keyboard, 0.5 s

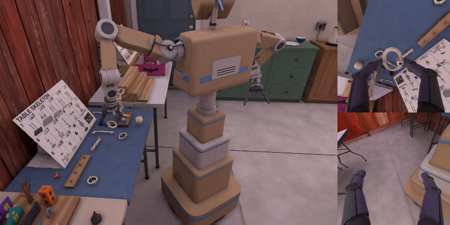R 574 718 1281, -16 51 -85, -91 26 33, 126, tips 0 -74 146, 0 74 147. L -309 669 976, -16 96 23, -83 -1 -55, 43, tips 0 29 146, 0 -31 146. Base. Camera 881, 0 53 85, 100 1 0

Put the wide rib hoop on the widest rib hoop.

L> a12 r62 w101 i3 e23 j1 x15
